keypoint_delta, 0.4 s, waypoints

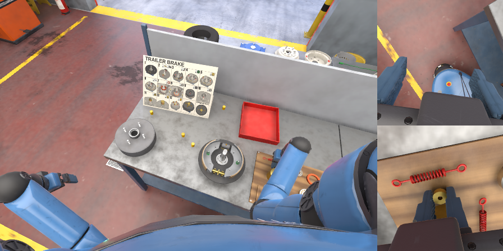R 435 857 310, 0 100 0, 94 0 -34, 20. L -478 682 168, -14 96 24, 87 0 50, 94. Base. Camera 879, 0 84 54, 100 0 0

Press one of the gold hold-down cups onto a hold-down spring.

R463428504511500493489500510 L500500500 B500500500
